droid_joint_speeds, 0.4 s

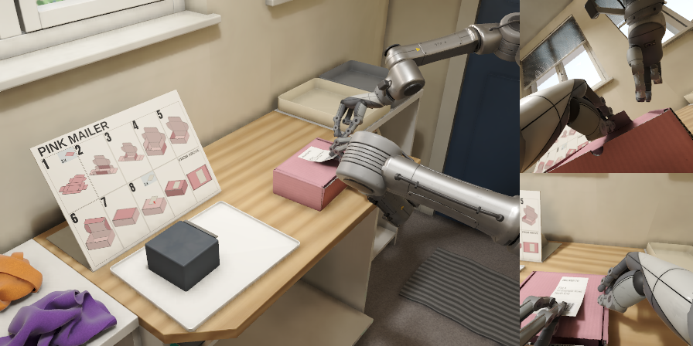R joints 107 64 -100 95 -99 40 -90, 709 -125 916, 14 50 -86, 96 -28 0, 5, tips 17 39 134, 26 59 136, 7 62 135, -11 43 71. L joints 101 31 -120 114 -8 -102 139, 681 -34 903, 89 -11 -44, -44 -2 -90, 0, tips 17 -40 134, 26 -53 135, 7 -53 134, -11 -45 62. Torso joints 507. Base. Camera 169 1100 1591, 48 -71 -52, -83 -56 0

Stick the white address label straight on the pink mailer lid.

[0.12, -0.41, -0.02, -0.46, 0.23, 0.41, -0.50, 1.00, 0.000, 0.006, 0.000, 0.001, -0.007, -0.002, 0.000, -0.006, 0.000, 0.000, 0.000, 0.000, 0.00, 0.00, 0.00, 0.00, 0.00, 0.00, 0.00, 1.00, 0.000, 0.003, 0.000, 0.000, 0.000, 0.000, 0.000, 0.000, 0.000, 0.000, 0.000, 0.000, 0.000, 0.000, 0.000, 0.000]
